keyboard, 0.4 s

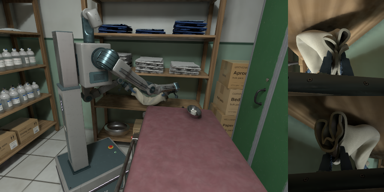R 216 513 1542, -43 60 67, -64 32 -70, 14. L -91 520 1645, 76 62 21, -7 -24 97, 15. Camera 1199, 1 33 95, 100 -2 0

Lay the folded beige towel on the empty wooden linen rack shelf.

R> a1 f32 w10 k6 q3 l12 x7 L> a8 f29 w9 k3 e2 j11 x6
